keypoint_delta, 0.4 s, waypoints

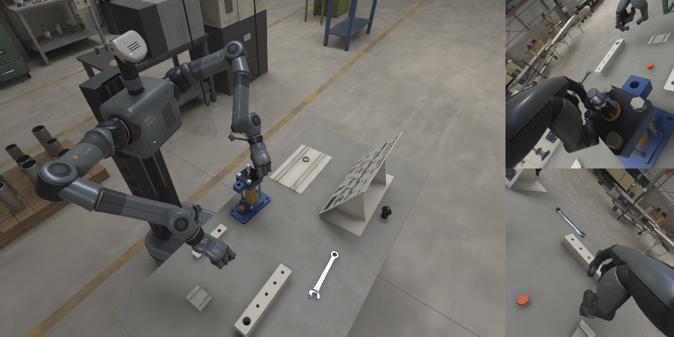R -164 903 472, 0 100 0, 92 0 -40, 14, tips 17 26 108, 26 67 109, 6 44 75, -13 41 67. L -19 855 824, 1 100 -6, -39 6 92, 9, tips 17 -28 107, 26 -64 108, 6 -43 75, -13 -40 67. Base. Camera 1839, -4 70 71, 100 6 0

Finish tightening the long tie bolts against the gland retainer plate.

R500500500496500502504500498t500499500i500500500m500500499r500500499 L501502499503500495497501510t500495500i499507500m500500500r500500500 B500500500
